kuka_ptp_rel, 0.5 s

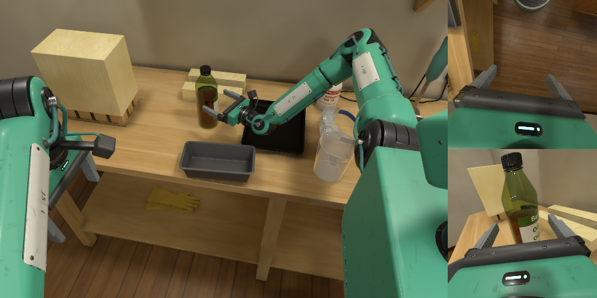R joints 9 90 -56 104 -48 -61 -37, 525 -676 141, 89 -46 0, -46 -89 0, 110. L joints 112 11 -89 73 -71 100 -116, 618 -16 435, 0 0 -100, 0 100 0, 110. Torso joints 764. Camera 313 221 893, 14 -66 -74, -98 -20 -1

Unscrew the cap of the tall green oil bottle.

R: PTP_REL {A1 3.03, A2 -6.83, A3 2.45, A4 -10.60, A5 -4.47, A6 8.45, A7 0.84}
L: PTP_REL {A1 0.02, A2 0.04, A3 0.01, A4 0.08, A5 0.01, A6 0.00, A7 0.04}
